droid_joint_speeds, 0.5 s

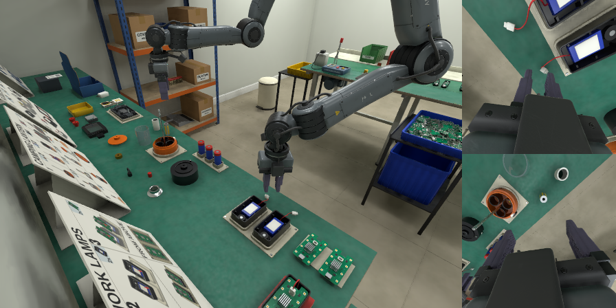R joints 18 -2 -9 78 8 -96 1, 530 -182 210, 0 0 -100, 0 -100 0, 94. L joints -31 10 1 100 -24 -66 108, 212 280 53, 0 1 -100, 99 -14 0, 26. Torso joints 683. Base. Camera 440 815 575, -15 -81 -57, -98 18 0

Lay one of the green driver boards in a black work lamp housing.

[0.00, 0.00, 0.00, 0.00, 0.00, 0.00, 0.00, 0.00, -0.01, -0.68, 0.62, 0.03, 0.08, 0.08, 0.64, 0.72, -0.001, 0.000, 0.000, 0.000]
